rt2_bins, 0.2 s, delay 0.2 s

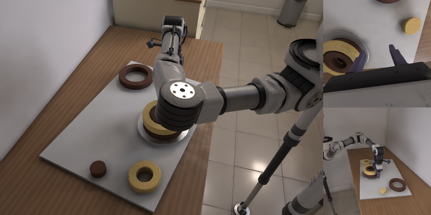R 633 -109 108, -1 1 -100, 0 -100 -1, 62. Base. Camera 432 614 732, 21 -67 -72, -94 -33 3

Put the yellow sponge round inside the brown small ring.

0 134 99 116 128 128 128 111 128 128 128
